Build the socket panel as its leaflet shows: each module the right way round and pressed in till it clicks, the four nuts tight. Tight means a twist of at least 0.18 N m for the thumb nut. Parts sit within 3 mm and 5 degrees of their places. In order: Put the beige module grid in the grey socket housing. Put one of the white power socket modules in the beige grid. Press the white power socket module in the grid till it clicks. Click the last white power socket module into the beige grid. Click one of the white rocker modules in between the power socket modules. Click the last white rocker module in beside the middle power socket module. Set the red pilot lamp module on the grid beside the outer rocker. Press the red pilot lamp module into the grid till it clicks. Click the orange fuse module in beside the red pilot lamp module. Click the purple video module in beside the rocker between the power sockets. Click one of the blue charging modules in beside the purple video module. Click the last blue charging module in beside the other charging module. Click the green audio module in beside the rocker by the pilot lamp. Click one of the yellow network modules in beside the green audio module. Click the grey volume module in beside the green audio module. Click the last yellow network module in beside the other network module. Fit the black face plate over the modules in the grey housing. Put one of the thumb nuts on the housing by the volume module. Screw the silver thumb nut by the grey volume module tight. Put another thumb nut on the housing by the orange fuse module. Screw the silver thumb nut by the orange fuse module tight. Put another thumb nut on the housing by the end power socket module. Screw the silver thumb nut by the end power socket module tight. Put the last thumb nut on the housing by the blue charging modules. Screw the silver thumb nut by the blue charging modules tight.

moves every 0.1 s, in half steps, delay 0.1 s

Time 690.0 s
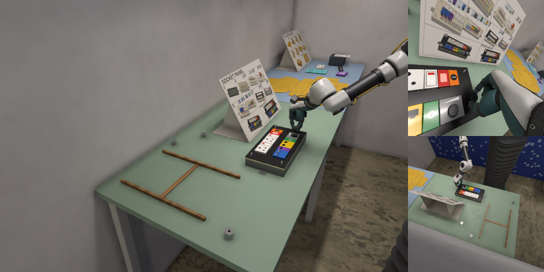C529 R590634503499600500470500596011t515528625i515563626m507544570r490540563l479540557e669548463

Rt492498500i507502500
Rt486503500i513497500
Rt484508500i514493500
Rt490509500i509492500
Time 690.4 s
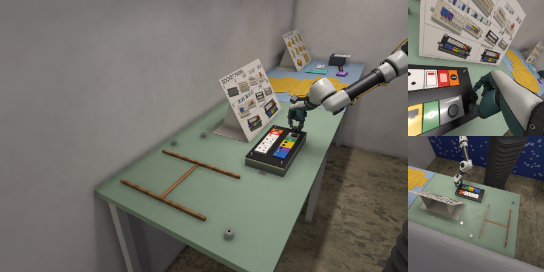C529 R590634503500600500470500596016t508524625i522567626m507544570r490540563l479540557e669548463

Rt499510500i501490499
Rt508512499i495488497
Rt511512499i493487496
Rt510506500i494491497
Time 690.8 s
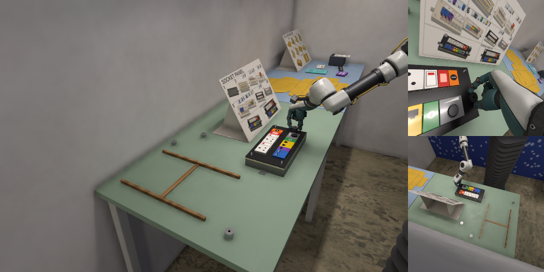C529 R590634503500600500470500596001t501535625i530557625m507544570r490540563l479540557e669548463

Rt510506500
Rt511506499i494492497
Rt512507498i494492496
Rt513507498i493491496
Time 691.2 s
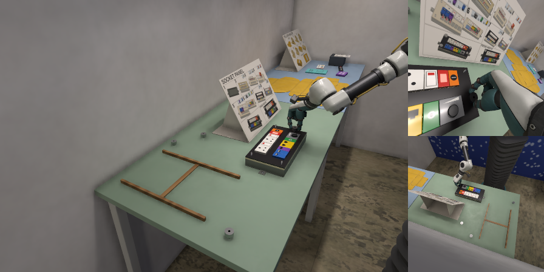C529 R590634503499600500470500596002t503534625i527558626m507544570r490540563l479540557e669548463

Rt513509497i493491496
Rt513510497i494490496
Rt513511496i496489496
Rt512512497
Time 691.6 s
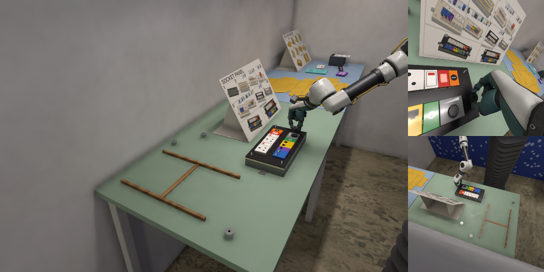C529 R590634503499600500470500595008t507530625i519562626m507544570r490540563l479540557e669548463

Rt507498500i498502500
Rt505495500i498505500
Ri499505500
Rt496497500i504503500
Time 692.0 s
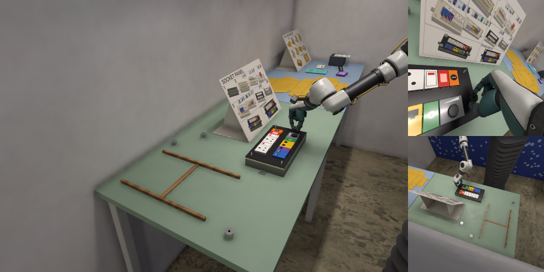C529 R590634503499600500470500595013t514527625i515564626m507544570r490540563l479540557e669548463

Rt489501500i511499500
Rt484506500i514495500
R498498498t486508500i512493500
Rt495509500i504492499
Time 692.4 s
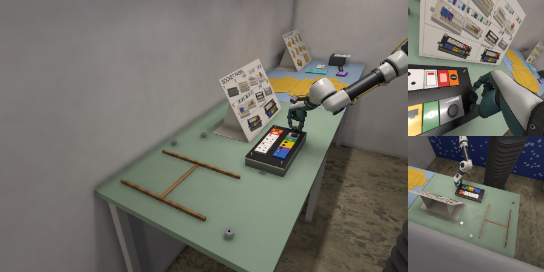C529 R590634503500600500470500596014t505526625i525565626m507544570r490540563l479540557e669548463

Rt505511500i497489498
Rt511513499i493487497
Rt511508500i494490498
Rt510506500
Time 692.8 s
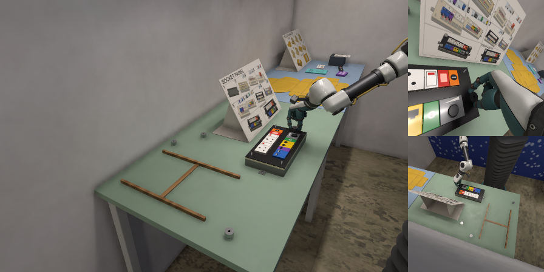C529 R590634503500600500470500596000t502535625i529557625m507544570r490540563l479540557e669549463

Rt511506499i495492496
Rt512506498i494492495
Rt513507498i493492496
Rt514507498i493491496
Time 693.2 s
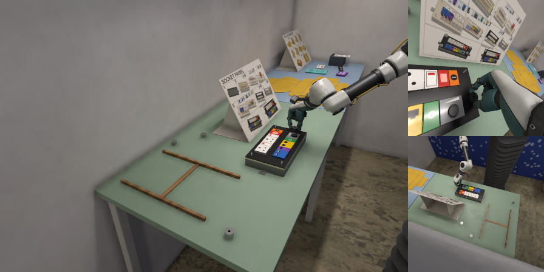C529 R590634503499600500470500595002t503535625i527558626m507544570r490540563l479540557e669549463

Rt514508498i493491497
Rt515509497
Rt515511497
Rt511497501i496502500
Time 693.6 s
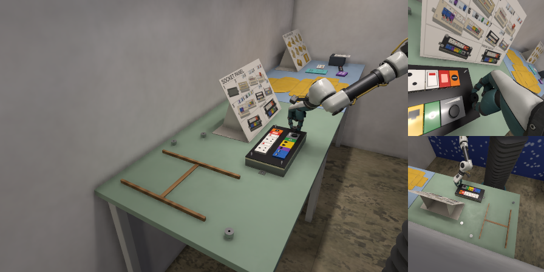C529 R589634503499600500470500595007t505531624i519561626m507544570r490540563l479540557e669549463

Rt510495501i497505500
Rt509494501i497506500
Rt501497500i501503499
Rt492499500i508500500
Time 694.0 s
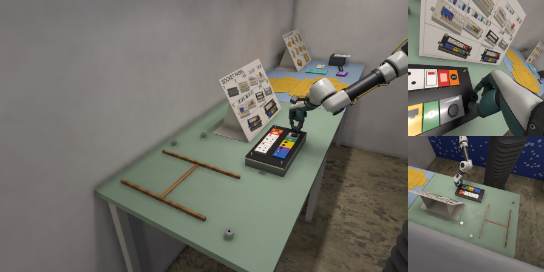C529 R590634503499600500470500595015t515525625i515566626m507544570r490540563l479540557e669548463

Rt485504500i513496500
Rt485508500i514493500
Rt491509500i508492500
Rt501511499i500490498
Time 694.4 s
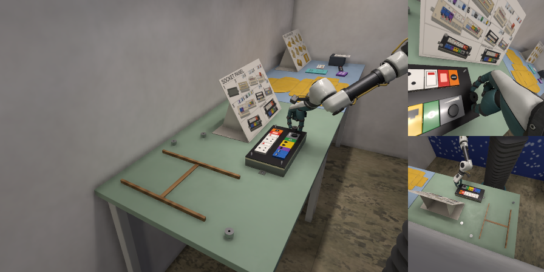C529 R590634503500600500470500596012t502527625i528564626m507544570r490540563l479540557e669549463

Rt509513499i494488497
Rt511512499i493487496
Rt511506500i494490497
Ri494491496
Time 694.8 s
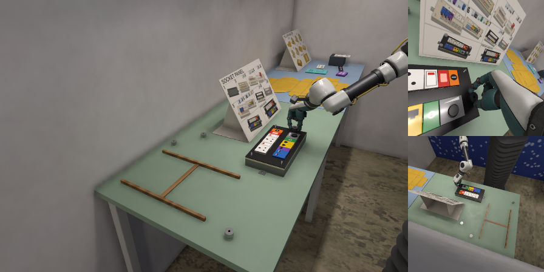C529 R590634503499600500471500596001t501535625i529558626m507544570r490540563l479540557e669549463

Rt511507499i493491496
Rt512507498i493491496
Rt514507498i493491496
Rt515508497i494490496
